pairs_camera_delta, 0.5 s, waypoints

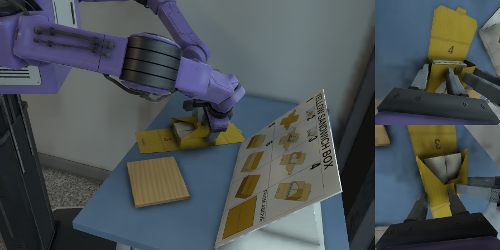R 64 18 994, -18 51 84, -22 -86 47, 50. L 39 -26 1079, 5 97 23, 28 21 -94, 44. Base. Camera 592, 5 -85 -53

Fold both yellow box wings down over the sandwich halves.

R: position x=+0 y=+3 z=+2 rotation rx=-7.7 ry=+0.8 rz=-2.1 | L: position x=+0 y=+0 z=+0 grip=-1 | base forward=+0 left=+0 turn_left=+0.0
